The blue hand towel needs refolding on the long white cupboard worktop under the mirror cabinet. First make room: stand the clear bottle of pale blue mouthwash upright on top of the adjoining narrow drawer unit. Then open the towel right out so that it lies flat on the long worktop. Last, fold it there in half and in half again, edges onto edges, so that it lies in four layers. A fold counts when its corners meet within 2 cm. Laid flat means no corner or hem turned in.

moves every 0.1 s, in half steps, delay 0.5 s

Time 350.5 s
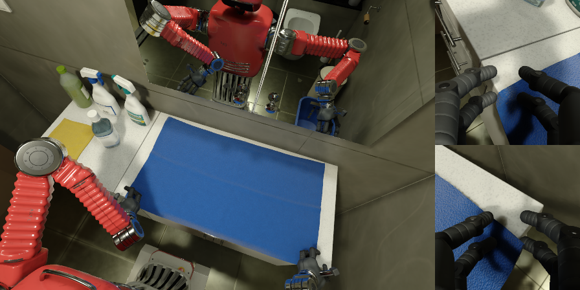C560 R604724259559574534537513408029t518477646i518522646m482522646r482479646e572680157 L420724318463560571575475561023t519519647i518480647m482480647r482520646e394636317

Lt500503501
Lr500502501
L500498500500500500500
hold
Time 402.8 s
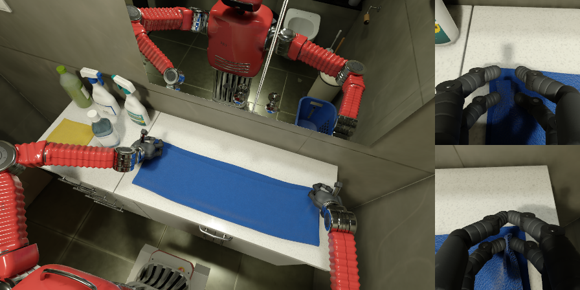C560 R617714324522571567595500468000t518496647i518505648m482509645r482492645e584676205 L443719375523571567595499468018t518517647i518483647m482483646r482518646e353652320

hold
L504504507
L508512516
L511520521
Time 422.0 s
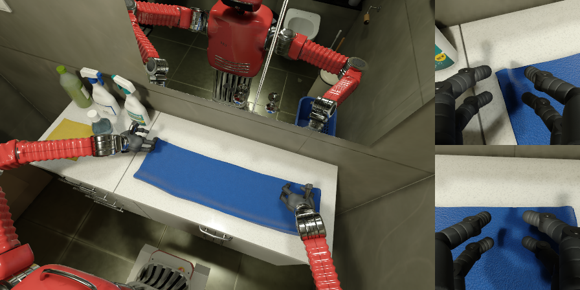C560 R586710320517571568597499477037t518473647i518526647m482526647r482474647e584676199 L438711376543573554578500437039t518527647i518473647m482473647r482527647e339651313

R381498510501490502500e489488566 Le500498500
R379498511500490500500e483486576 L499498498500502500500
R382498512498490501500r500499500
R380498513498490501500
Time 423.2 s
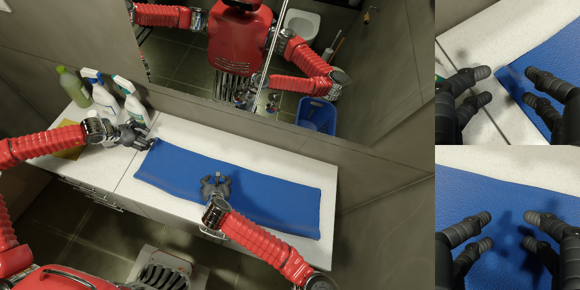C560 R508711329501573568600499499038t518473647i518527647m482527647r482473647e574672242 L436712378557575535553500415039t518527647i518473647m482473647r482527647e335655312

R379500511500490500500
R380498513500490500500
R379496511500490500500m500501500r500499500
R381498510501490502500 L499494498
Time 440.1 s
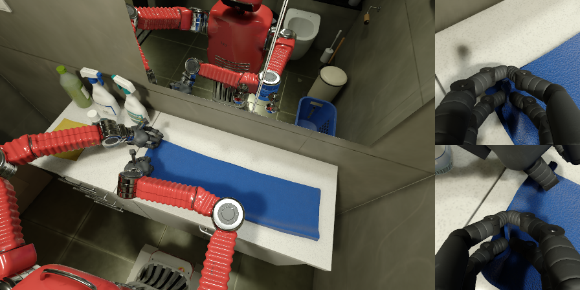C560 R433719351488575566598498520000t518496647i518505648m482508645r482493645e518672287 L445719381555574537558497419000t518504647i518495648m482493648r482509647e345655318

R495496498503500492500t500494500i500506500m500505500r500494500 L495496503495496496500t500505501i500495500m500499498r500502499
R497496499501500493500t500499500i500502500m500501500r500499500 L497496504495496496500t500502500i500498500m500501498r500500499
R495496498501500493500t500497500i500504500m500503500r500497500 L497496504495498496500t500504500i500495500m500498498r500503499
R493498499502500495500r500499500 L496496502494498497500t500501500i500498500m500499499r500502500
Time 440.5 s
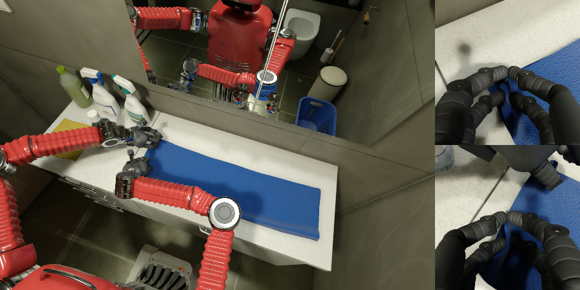C560 R432720351490574566598495520000t518492646i518507647m482509646r482491646e516672288 L444720382555574538562495421000t518507646i518493647m482489648r482510647e344655318

R495496498502500495500t500495500i500506500m500505500r500495500 L496496502493496495500t500505500i500495500m500495500r500505500
R497496499503500492500t500499500i500502500m500502500r500499500 L497496504495496494500t500502500i500498500m500498501r500502500
R495496498503500492500t500496500i500504500m500504500r500496500 L497496504495496496500t500505500i500495500m500495501r500505500
R493496499501500493500t500499500i500502500m500502500r500498500 L496496502495498496500t500502500i500498500m500498501r500502500
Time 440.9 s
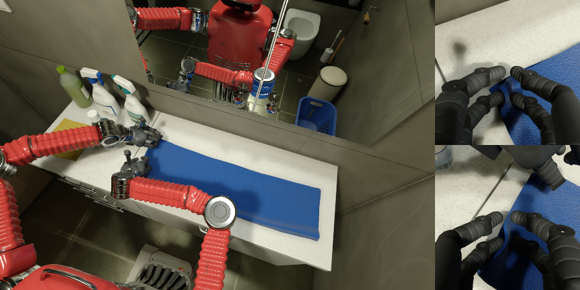C560 R431720351494574567598490520008t518487646i518511646m482512647r482487647e513671288 L444720383556574537563490423005t518510647i518490647m482488647r482511647e344657318

R497498499t500495500i500505500m500505500r500495500 L500498500496498497500t500505500i500495500m500496500r500504500
R499502498501500497500t500493500i500507500m500507500r500493500 L500502500t500507500i500493500m500493500r500507500
R499508498t500490500i500510500m500510500r500490500 L499508498t500509500i500490500m500490500r500510500
R498512496t500492500 L499512498t500509500i500491500m500490500r500509500
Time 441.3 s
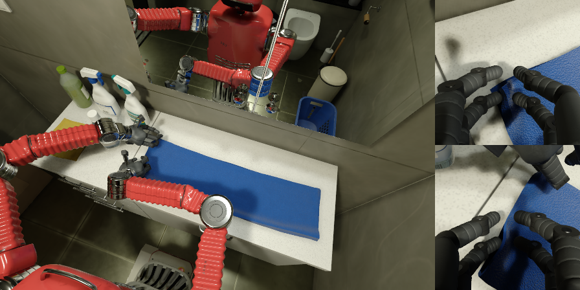C560 R430720351498573568597485520016t518484646i518516646m482516647r482484647e510669289 L443720384558573535565484425013t518515647i518486647m482485646r482515646e343658318

R499514498 L499514498m500494500
R499510498 L499510498r500503500
R499504498r500499500 L499504498
Rr500498500 Li500499500
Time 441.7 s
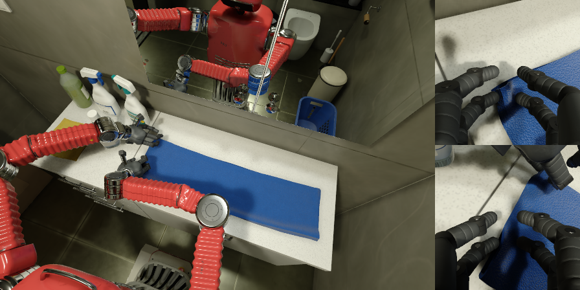C560 R429720351500573568596481520025t518479646i518520646m482520647r482480647e508669289 L443720385559573534565481427023t518520647i518481647m482481646r482519646e343659318

Lm500499501
Lm500498501
Rr500497501
Rr500496501
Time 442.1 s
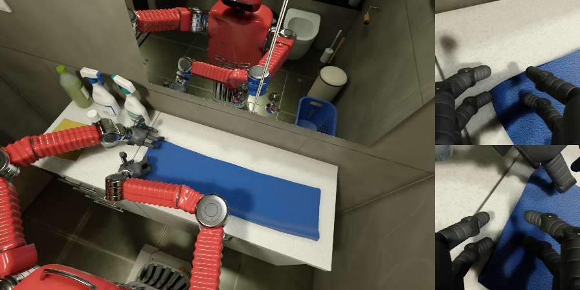C560 R429723351500573568596481520041t518471647i518528646m482528647r482473647e507670289 L443723385559573534565481427040t518529647i518472647m482472646r482528646e343660318

Rt500501500i500499500m500499500r500498501 Lt500499500i500501500m500499501r500499500
R502502499t500504499i500495499m500494498r500504499 L501502497499500498500t500496499i500505499m500504499r500495499
R502502499500500496500t500508498i500489497m500487497r500510498 L501502497496498497500t500491498i500512497m500511498r500489498e503498501
R504502498501500493500t500514496i500480494m500479493r500520494 L502502495495498496500t500485496i500521494m500521494r500480494
R504500500501500493500t500514496i500480493m500480493r500520494 L502500495495498496500t500485495i500520493m500520493r500480493
R503498501502500495500t500515495i500479492m500479492r500521492 L500498496495496496500t500486495i500519493m500520493r500480493
R502498499502500495500t500493503i500509505m500511505r500490505 L500496496495496496500t500506504i500490505m500491505r500509505
R504498498503500492500t500491505m500513506r500488506 L502498495495498496500t500510505m500489505r500509505
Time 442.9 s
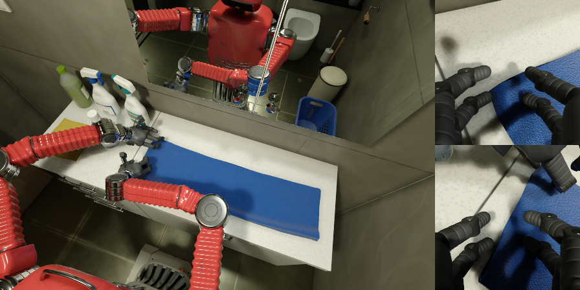C560 R429723351500573568596481520036t518474646i518526646m482525646r482475646e507670289 L443723385560573534565481427036t518526646i518474646m482474646r482526646e343661318

R504498500503500492500t500493505i500513507m500510505r500490505 L503498496495498494500t500508504i500488506m500491504
R502498499501500493500t500499501i500501501m500500501r500499501 L501498497495496494500t500501501i500496502m500496502r500501501
R502500499501500493500t500506498i500489497m500489497r500508498 L501500497495496496500i500501500m500499501r500498500
R503502501501500493500t500514494i500478491m500478491r500520492 L500502496495496496500i500501500m500499501r500498500
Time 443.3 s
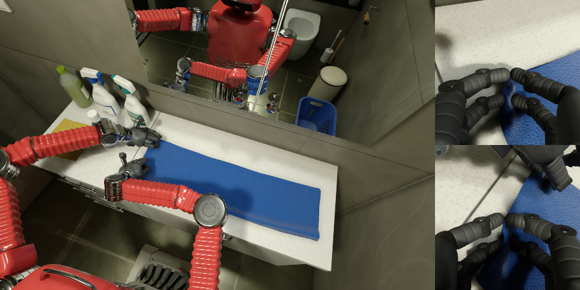C560 R430724352503573569595477520000t518489642i518505639m482508641r482491641e506670289 L443724384561572533566477429000t518510641i518495640m482490642r482512642e343661318

R504500500502500495500t500514494i500479491m500479490r500520491 L502502495495496496500t500495498i500508497m500507498r500491497
R502496499503500496500t500517493i500477488m500476487r500524488 L502502495496498497500t500487495i500519492m500518493r500481492
R502496499t500512495i500484492m500477488r500522489 L503500494t500485494i500521491m500521491r500478490
R504496498t500495504i500508506m500506503r500493503 Lt500483492i500524488m500525487r500474487
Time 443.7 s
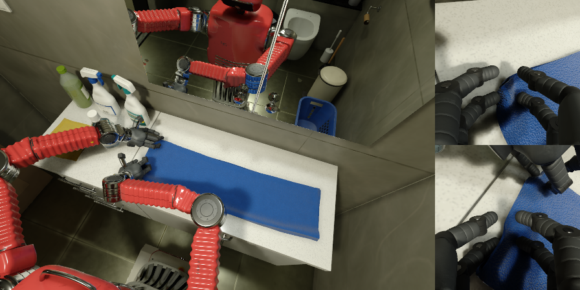C560 R430723352507571570594472519020t518481647i518517646m482518647r482484646e505669289 L444723383563571532567471431021t518519646i518482646m482483646r482520647e342662318

R504496500t500498503i500505505 L502494495t500483492i500522488m500529484r500470483
R504496500i500503504 L503494496t500505504i500492506m500494503r500506503
Rt500503501i500499502 L503494496t500503504i500495506
R502496499t500504500i500496500r500498501 Lt500501503i500497504
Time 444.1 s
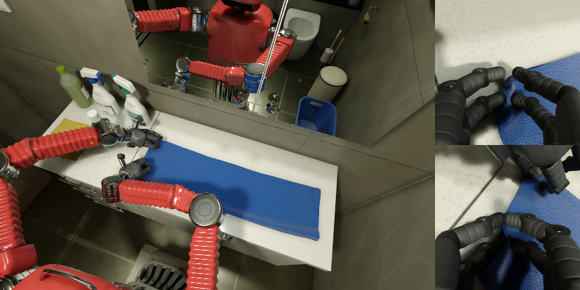C560 R431724352510570571593468519000t518491643i518502641m482509644r482492643e503668290 L444724383564570531568468434000t518510643i518494642m482490644r482511644e342662318

Rt500504500i500495500r500498501 Lt500497501i500502502
Rt500505500i500495500 Lt500495500i500505500r500501500
R501496497t500505500 Lt500494500i500505500
R503490496498500505500t500506499 L503490496505500504500t500494499i500506499
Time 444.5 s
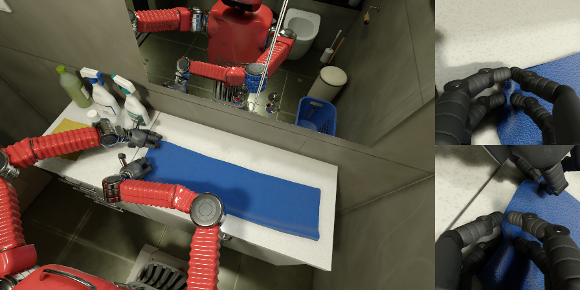C560 R432723352510570571593468519001t518489646i518506646m482514646r482487646e504668289 L445723382564570531568468434000t518509645i518495644m482488645r482512646e342662318

R505482497497500515500t500507499 L506482495510502511500t500493499
R510472497495500525500t500509496i500487494m500492497r500509497 L511470494518504518500t500490495i500515493m500512496r500487496
R514464497492500533500t500518490i500473484m500478490r500522490 L512464494524504524500t500481489i500528483m500526488r500474488
R513462495493500535500t500526484i500462474m500467482r500533482 L513462491526504525500t500472482i500540472m500536479r500464479
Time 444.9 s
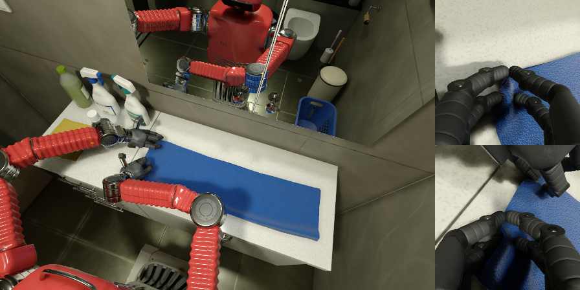C560 R432723352510570571593468519000t518492647i518505648m482514646r482486646e504668289 L445723382564570531568468434000t518508647i518494647m482485646r482516647e342662318

R512466496493500531500t500527483i500460471m500470482r500530482 L512466492523502522500t500473483i500539472m500532480e522470500
R505480497497500520500 L506478495515500515500
R502490499 Lm500531481r500469481
R502496499499500503500 L499494498
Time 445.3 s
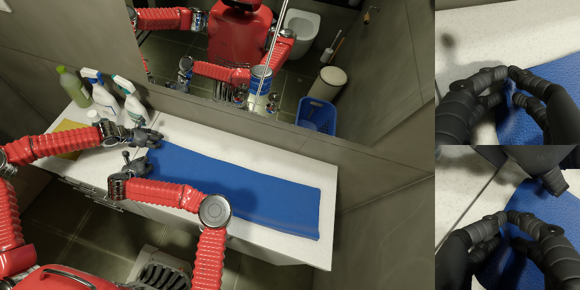C560 R433720352503572569595477519000t518494648i518505649m482513646r482486646e510668289 L446720382559572535569477431000t518506648i518494648m482486646r482514646e344657318

R499496498
hold
hold
hold
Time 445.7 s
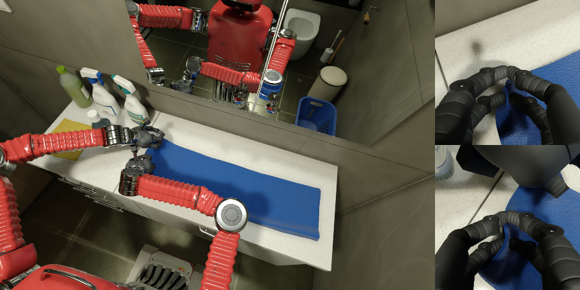C560 R435714351487574566598499520000t518495647i518505648m482508644r482491644e520670286 L448714381548574546569500428000t518504647i518495648m482491645r482509645e348650317

hold
hold
R498484496 L497484499500502500500
R495466496502500499500 L497466499502504499500
R493442495503500501500 L493442499504504498500
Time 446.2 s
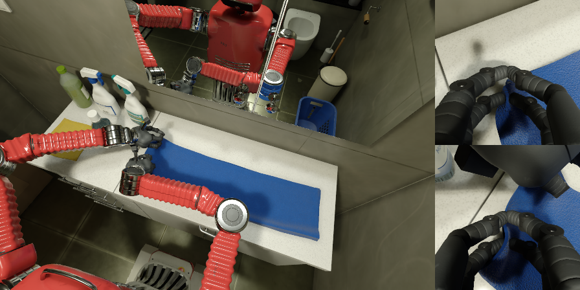C560 R435714351487575565598500520000t518495647i518505648m482508644r482491644e521670286 L448714381548574546569499428000t518504647i518495648m482491645r482509645e348649317

R490422494503500501500 L489422497504506498500
R490410494503500501500 L489410497502506499500
R487404493504500500500 L489404497502506499500
R489404492504500500500 L487404498504508498500e486476482
R487406493504500500500 L487406498503508496500
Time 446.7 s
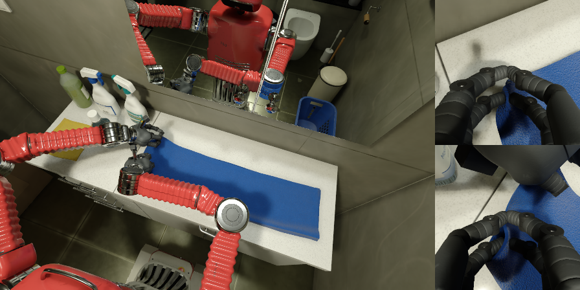C560 R435710351487574566598500520000t518495647i518505648m482508644r482491644e521669286 L447710381550574546568499427000t518504647i518495648m482491645r482509645e348649317

R487404493505498502500 L488402499503506496500
R486408494 L486408498503506496500
R486408498505498502500 L484408499504504495500
R483406498505496502500 L481408498504504495500e493480486
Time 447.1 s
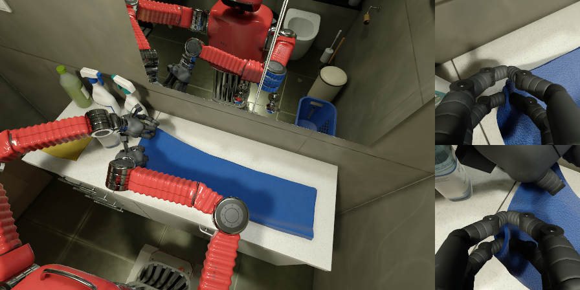C560 R433691350486572568598500520000t518495647i518505648m482508644r482491644e519659285 L445691381552572545565500424000t518504647i518495648m482491645r482509645e344645314

R482410496507494501500 L481410498503504494500e494478485
R483410498508494503500 L483410498505502493500
R481410498508494503500 L481408498505502493500
R481412498508494503500 L479412499504502495500
